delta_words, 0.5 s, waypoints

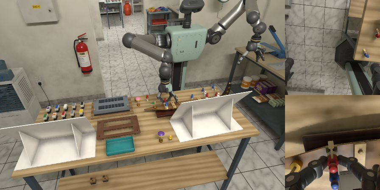R 129 756 984, 3 100 0, 99 -3 16, 11, tips 0 -15 144, 23 87 141, 0 13 146, -23 78 145. L 748 583 1201, 0 100 0, -98 0 -20, 126, tips 0 76 145, 23 -102 129, 0 -74 147, -23 -102 129. Base. Camera 850, -2 58 81, 100 3 0

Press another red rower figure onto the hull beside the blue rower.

R down 7 close 10t500526486i500501500m500460474r500501500 L right 0t500500500i500499499r500499499 B500500500
